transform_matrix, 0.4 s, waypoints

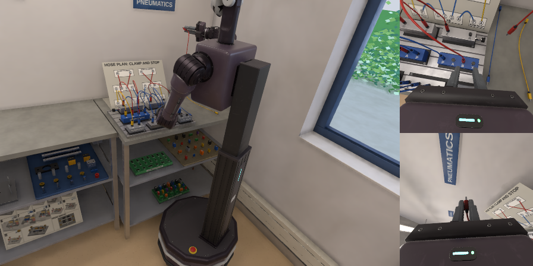R 511 -333 1355, 97 25 -1, 7 -30 -95, 11. L 379 -145 1001, 56 -14 -82, -25 -97 -1, 30. Base. Camera -481 1031 1612, 43 -75 -51, -82 -56 14
right matrix: 0.236 0.070 0.969 0.511 -0.921 -0.302 0.246 -0.333 0.310 -0.951 -0.007 1.355; gripper: 0.011
left matrix: 0.793 -0.250 0.556 0.379 -0.209 -0.968 -0.136 -0.145 0.572 -0.008 -0.820 1.001; gripper: 0.030
base: 0.000 0.000 0.000

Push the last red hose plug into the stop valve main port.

right matrix: 0.236 0.070 0.969 0.509 -0.921 -0.302 0.246 -0.333 0.310 -0.951 -0.007 1.356; gripper: 0.000
left matrix: 0.797 -0.244 0.553 0.379 -0.205 -0.970 -0.133 -0.145 0.569 -0.007 -0.822 1.001
